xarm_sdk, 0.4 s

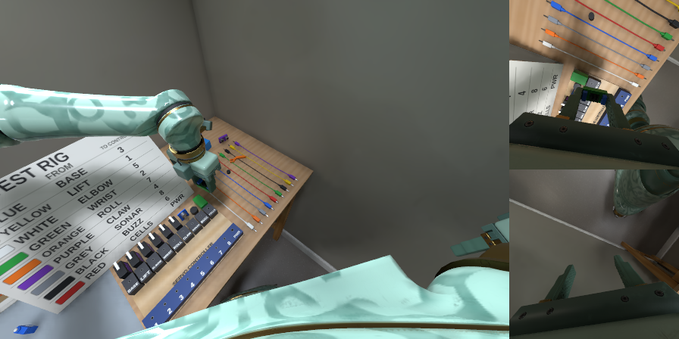R 103 -505 144, 0 0 -100, 30 95 0, 71. L 415 53 150, 0 0 -100, -67 -74 0, 43. Base. Camera 132 -19 537, 60 -15 -78, -24 -97 0
right.set_servo_cartesian([102.7, -504.8, 144.2, 179.8, 0.1, 162.5])
right.set_gripper_position(549)
left.set_servo_cartesian([415.1, 53.3, 149.8, 179.7, -0.1, -42.3])
left.set_gripper_position(331)
base.move(0.0, 0.0, 0.0)

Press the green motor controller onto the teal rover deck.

right.set_servo_cartesian([102.7, -504.1, 144.6, 179.9, 0.1, 162.5])
left.set_servo_cartesian([415.2, 54.0, 149.7, 179.7, -0.2, -42.3])
left.set_gripper_position(261)
base.move(-2.0, 8.2, 11.0)
